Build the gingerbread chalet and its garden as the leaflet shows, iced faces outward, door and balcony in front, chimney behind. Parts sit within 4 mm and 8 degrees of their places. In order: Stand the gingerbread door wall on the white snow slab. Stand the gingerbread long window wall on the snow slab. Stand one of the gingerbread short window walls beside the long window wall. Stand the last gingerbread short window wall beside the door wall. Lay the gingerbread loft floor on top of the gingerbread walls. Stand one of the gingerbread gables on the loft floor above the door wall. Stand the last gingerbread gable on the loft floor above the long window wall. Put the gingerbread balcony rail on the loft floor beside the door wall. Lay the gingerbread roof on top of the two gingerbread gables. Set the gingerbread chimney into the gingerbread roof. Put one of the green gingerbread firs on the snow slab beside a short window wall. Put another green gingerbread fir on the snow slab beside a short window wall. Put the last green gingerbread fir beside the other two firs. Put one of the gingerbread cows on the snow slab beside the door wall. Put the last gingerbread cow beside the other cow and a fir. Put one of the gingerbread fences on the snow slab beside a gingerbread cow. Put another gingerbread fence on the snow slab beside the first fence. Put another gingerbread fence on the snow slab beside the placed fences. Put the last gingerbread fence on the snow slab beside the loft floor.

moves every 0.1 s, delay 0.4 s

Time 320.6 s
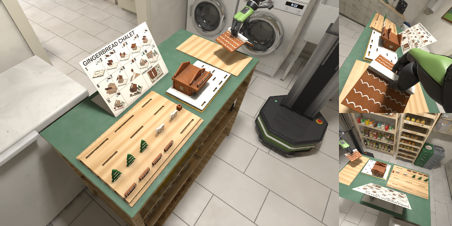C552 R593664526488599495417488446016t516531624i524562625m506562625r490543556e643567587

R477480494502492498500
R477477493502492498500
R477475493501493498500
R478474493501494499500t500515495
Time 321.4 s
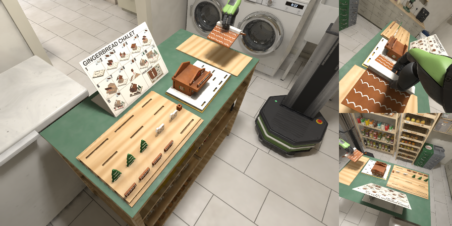C552 R577650521497600499435497424016t516531624i524562625m506562625r490543556e634552569

hold
R499498499
R500499500
hold
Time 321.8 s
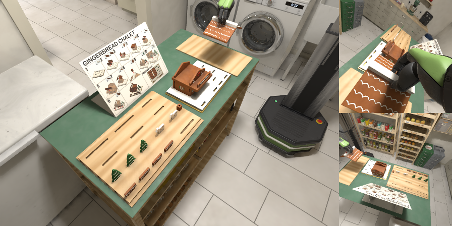C552 R570641520498600500440499420016t515531624i524562625m506562625r490543556e632549565

hold
hold
B503500500
B511500500
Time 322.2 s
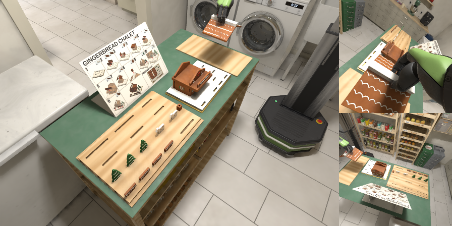C552 R569640519498600501440499420016t515531624i524562625m506562625r490543556e632548564

B523500500
B535500500
B545500500
B554500500
B560500500
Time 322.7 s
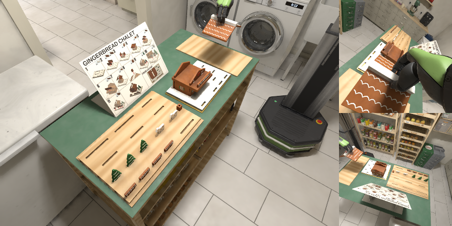C552 R569639518498600500440499420016t515531624i524562625m506562625r490543556e631548562

B564500500
B566500501
B565500501
B562500500
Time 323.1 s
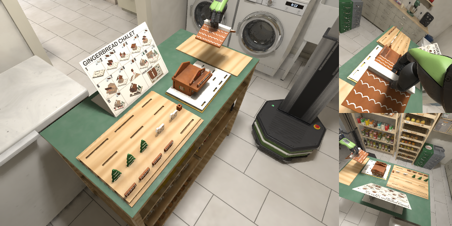C552 R557640504498600500440499420016t515531624i524562625m506562625r490543556e620548548

B557500500
B549500500
B538500500
B527500500
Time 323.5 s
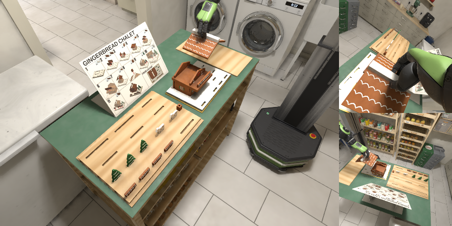C552 R539640482498600501440499420016t515531624i524562625m506562625r490543556e602548526

B516500500
hold
hold
hold
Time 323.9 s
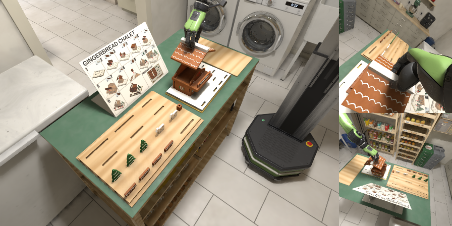C552 R526640464498600501440500420016t515531624i524562625m506562625r490543556e589548509

hold
hold
hold
hold
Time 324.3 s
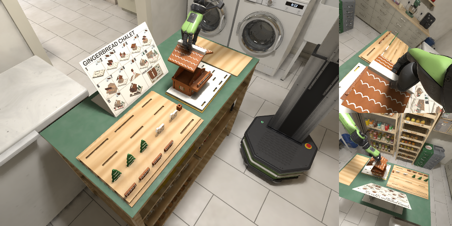C552 R523640462498600501440499420016t515531624i524562625m506562625r490543556e586548506

hold
hold
R501503500e500504500
R500511499e500511500
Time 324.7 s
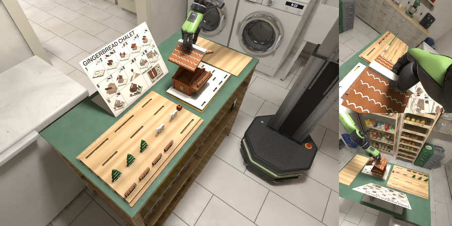C552 R523640462498600501440499420016t515531624i524562625m506562625r490543556e587548506

R500519499e500519500
R499524500e500522499
R499527500e499523498
R500526500e500523499
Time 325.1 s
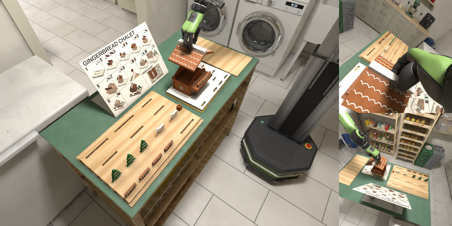C552 R524640462498600500440499420016t515531624i524562625m506562625r490543556e587549506

R500524499e500522500
R499520499e500522500
R499515499e500520500
R499507499e500511500
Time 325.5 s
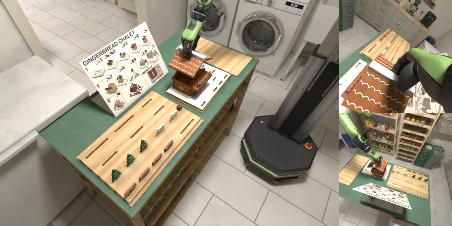C552 R524650462498600501440500420016t515531624i524562625m506562625r490543556e587558506

hold
hold
hold
hold
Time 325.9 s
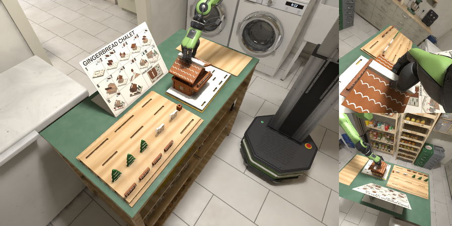C552 R524659462498600501440499420016t515531624i524562625m506562625r490543556e587567506

hold
R500500499
R501501499501500501500
R501501499
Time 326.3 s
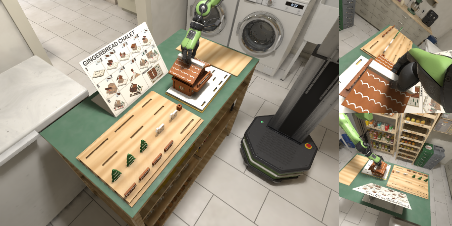C552 R524660462498600500440499420016t515531624i524562625m506562625r490543556e587568506

R501501499501500501500
hold
hold
hold
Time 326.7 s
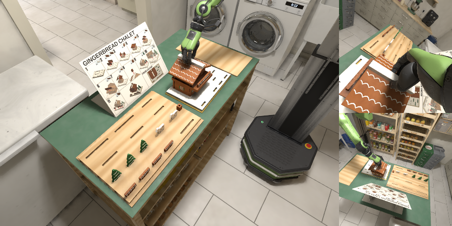C552 R524660462497600501440499420016t515531624i524562625m506562625r490543556e587568506

hold
R501500499
R500501499
R500502499
R500502500
R500502500
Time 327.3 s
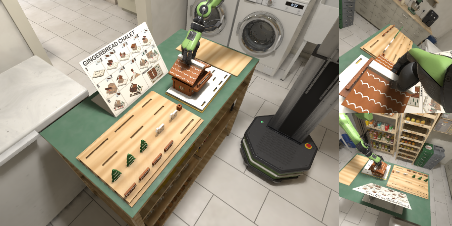C552 R524661461497600502440499420016t515531624i524562625m506562625r490543556e586568506

R500503500
R500504500
R501504499
R501504499e500505499
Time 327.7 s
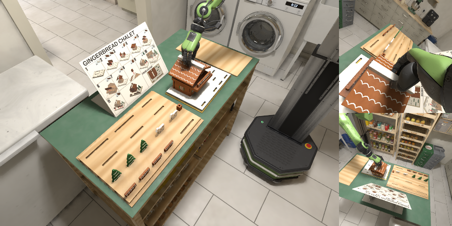C552 R524662461497600502440500420016t515531624i524562625m506562625r490543556e586569506

R500504500e500505499
R500504500e500505500
R500503500e500504499
R501502500e500503499
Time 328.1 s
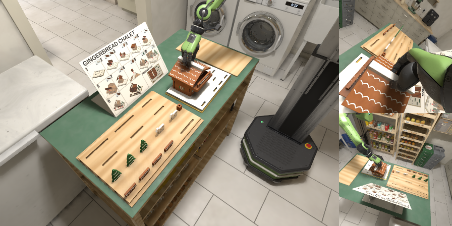C552 R524664461497600502440500420016t515531624i524562625m506562625r490543556e586571506

R501499500e500499500
hold
R500499500
hold
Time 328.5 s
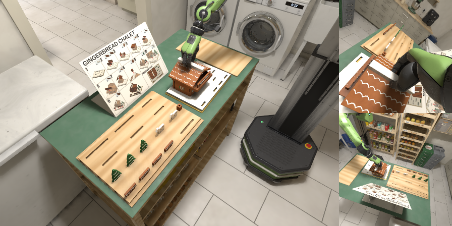C552 R524665461497600502440499420016t515531624i524562625m506562625r490543556e586573506

hold
hold
hold
hold
hold
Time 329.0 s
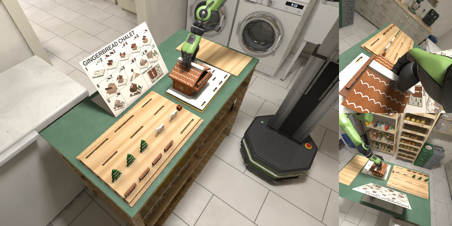C552 R524665461497600502440499420016t515531624i524562625m506562625r490543556e586572506

hold
hold
R500501500
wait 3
R501502500t501510498i499495499m500495498
Rt500502500i500499500m500499500
Rt500499500i500501500m500501500
R500501500t500498500i500503500m500503500
Rt500497500i500504500m500504500
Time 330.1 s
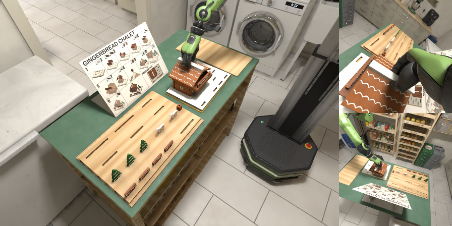C552 R524665461497600502440499420016t515531624i524562625m506562625r490543556e586573506

Rt500495500i500506500m500506500r500500501
Rt500489500i500510500m500511500r500498505
Rt500491500i500509500r500497506
Rr500498507
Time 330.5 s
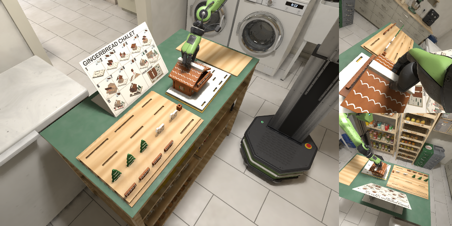C552 R524665461497600502440499420021t515528625i523564625m506564625r490543556e586573506

Rr500499505
hold
Rr500500502
hold
